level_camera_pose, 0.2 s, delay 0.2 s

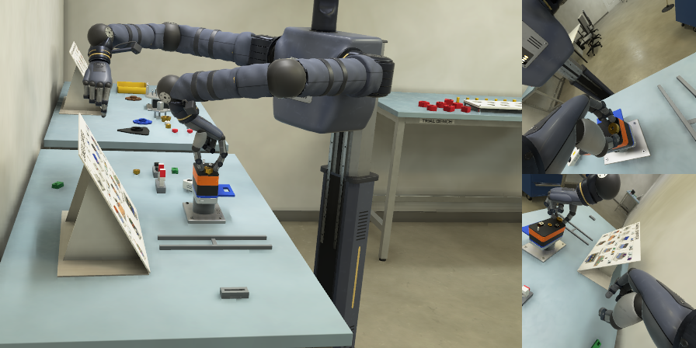R -408 403 2001, 0 100 0, 18 0 -98, 10, tips 16 29 125, 15 65 125, 7 44 74, -10 40 66, -21 39 60. L -100 490 1825, -1 100 0, -92 -1 -40, 22, tips 16 -28 124, 24 -65 125, 6 -65 125, -10 -43 56, -22 -41 51. Base. Camera 1490, 2 27 96, 100 -8 0
R398601750500600500518500402010t500500500i500500500m500500500r500500500l500500500 L475623706499600500408499460022t500500500i500500500m500500500r500500500l500500500 B500500500

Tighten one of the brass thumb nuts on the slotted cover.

R398601750500600500518500402011i500499499r500500499 L475621706500600499463499407023m500498500r500502505l500502505
